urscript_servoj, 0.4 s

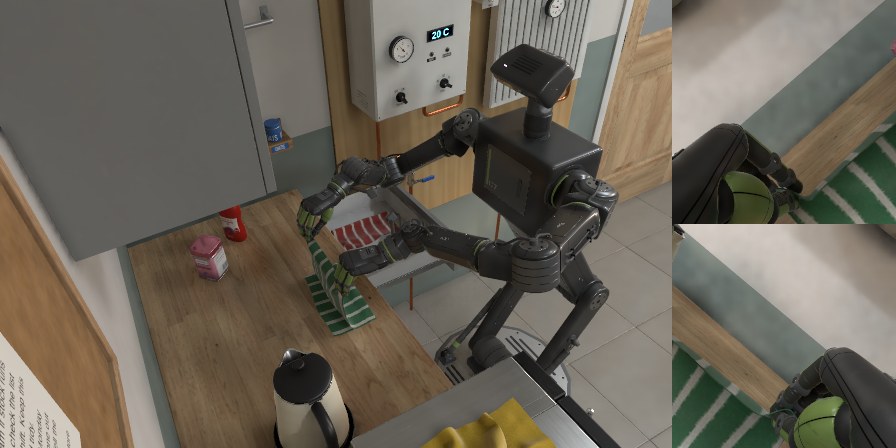R joints 41 36 -26 110 30 -64 25, 601 -186 1080, 48 13 -87, 84 21 50, 0, tips 15 48 122, 19 56 126, 3 53 124, -12 49 122, -28 51 109. L joints 101 27 -108 103 26 -57 92, 609 22 1078, 47 -11 -88, -85 20 -48, 0, tips 15 -43 125, 24 -53 127, 2 -46 125, -13 -47 122, -28 -49 109. Torso joints 465. Base. Camera 939 875 2002, -28 -73 -62, -90 43 -9
servoj([0.7213, 0.6262, -0.4620, 1.9241, 0.5248, -1.1173, 0.4309]) # right
rq_move(255) # right
set_thumb([0.015, 0.048, 0.122]) # right
set_index([0.019, 0.056, 0.126]) # right
set_middle([0.003, 0.053, 0.124]) # right
set_ring([-0.012, 0.049, 0.122]) # right
set_little([-0.028, 0.051, 0.109]) # right
servoj([1.7604, 0.4677, -1.8836, 1.7900, 0.4575, -1.0020, 1.6106]) # left
rq_move(255) # left
set_thumb([0.015, -0.043, 0.125]) # left
set_index([0.024, -0.053, 0.127]) # left
set_middle([0.002, -0.046, 0.125]) # left
set_ring([-0.013, -0.047, 0.122]) # left
set_little([-0.028, -0.049, 0.109]) # left
set_torso([0.465])
set_base([0.000, 0.000, 0.0000])

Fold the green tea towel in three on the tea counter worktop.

servoj([0.6854, 0.6042, -0.4759, 1.8534, 0.4908, -1.0196, 0.4070]) # right
set_thumb([0.019, 0.067, 0.111]) # right
set_index([0.020, 0.039, 0.119]) # right
set_middle([0.004, 0.048, 0.122]) # right
set_ring([-0.012, 0.050, 0.122]) # right
servoj([1.7037, 0.4487, -1.9081, 1.7213, 0.3819, -0.9519, 1.6476]) # left
set_thumb([0.018, -0.073, 0.111]) # left
set_index([0.019, -0.034, 0.118]) # left
set_middle([0.005, -0.040, 0.122]) # left
set_torso([0.464])
set_base([0.000, 0.000, 0.0001])
